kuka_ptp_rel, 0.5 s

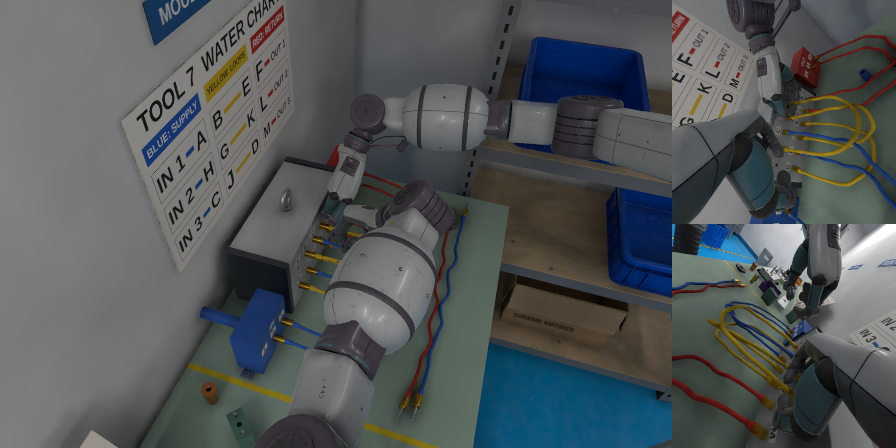R joints 61 43 -60 65 110 -70 -102, 747 -271 104, 24 16 -96, -23 97 11, 8, tips 24 37 133, 27 76 134, 9 54 92. L joints 68 15 -83 103 19 -88 45, 627 -130 166, 21 36 -91, -87 50 -1, 12, tips 24 -35 133, 26 -81 136, 9 -54 93. Torso joints 571. Base. Camera 299 428 961, 37 -58 -73, -85 -53 0

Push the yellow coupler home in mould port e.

R: PTP_REL {A1 -0.74, A2 1.25, A3 0.34, A4 2.21, A5 -0.06, A6 0.50, A7 0.69}
R: GRIP(11.9)
R: SET_thumb({thumb_x 0.7, thumb_y 1.6, thumb_z 0.0})
R: SET_index({index_x -0.8, index_y 2.6, index_z 0.8})
L: PTP_REL {A1 0.14, A2 -0.05, A3 0.04, A4 0.07, A5 -0.03, A6 -0.14, A7 -0.02}
L: GRIP(11.9)
